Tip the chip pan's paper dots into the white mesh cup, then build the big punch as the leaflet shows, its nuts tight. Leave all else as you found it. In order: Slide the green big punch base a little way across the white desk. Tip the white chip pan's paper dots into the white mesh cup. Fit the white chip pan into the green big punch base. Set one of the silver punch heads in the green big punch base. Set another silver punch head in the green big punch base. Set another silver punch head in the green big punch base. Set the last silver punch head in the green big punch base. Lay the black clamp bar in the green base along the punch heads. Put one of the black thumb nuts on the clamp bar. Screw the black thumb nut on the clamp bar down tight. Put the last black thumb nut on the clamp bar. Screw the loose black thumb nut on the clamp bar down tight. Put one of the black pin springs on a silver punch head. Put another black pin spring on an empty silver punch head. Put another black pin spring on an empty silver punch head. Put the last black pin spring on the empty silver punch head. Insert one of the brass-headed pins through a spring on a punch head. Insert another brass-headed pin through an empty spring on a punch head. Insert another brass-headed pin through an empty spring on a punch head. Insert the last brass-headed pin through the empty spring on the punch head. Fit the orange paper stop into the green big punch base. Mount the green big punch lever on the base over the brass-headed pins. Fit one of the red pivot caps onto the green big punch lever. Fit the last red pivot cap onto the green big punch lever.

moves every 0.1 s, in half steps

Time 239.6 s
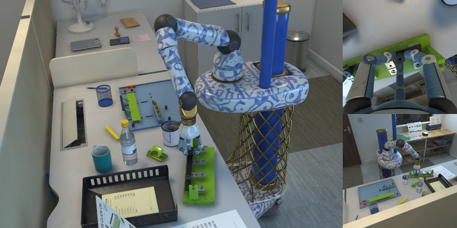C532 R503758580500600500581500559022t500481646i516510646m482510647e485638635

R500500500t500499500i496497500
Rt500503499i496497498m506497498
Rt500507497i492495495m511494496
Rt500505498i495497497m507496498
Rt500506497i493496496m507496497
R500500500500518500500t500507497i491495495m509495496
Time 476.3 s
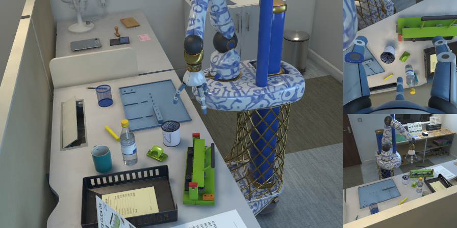C532 R512707598500600500440500420142t500418647i571541647m429541647e531593658

hold
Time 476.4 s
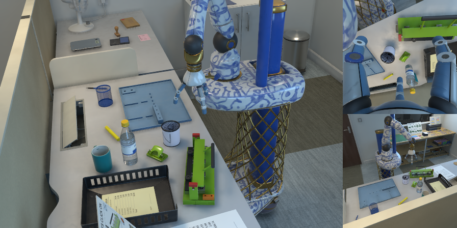C532 R512707598500600500440500420142t500418647i571541647m429541647e531593658

done
